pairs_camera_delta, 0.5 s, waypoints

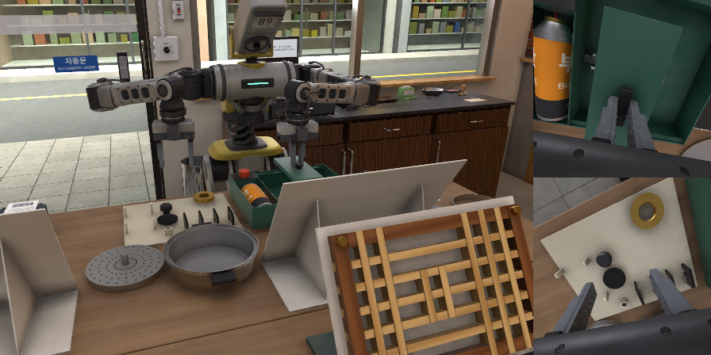R -257 -44 1240, 1 93 36, 99 -5 12, 70. L 90 -44 1281, 1 93 36, 96 -12 27, 13. Base. Camera 564, -1 -93 -36

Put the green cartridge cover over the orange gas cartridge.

R: position x=+0 y=+0 z=+0 | L: position x=-102 y=+16 z=-32 rotation rx=-0.2 ry=-0.8 rz=-0.2 grip=-5 | base forward=+0 left=+0 turn_left=+0.0
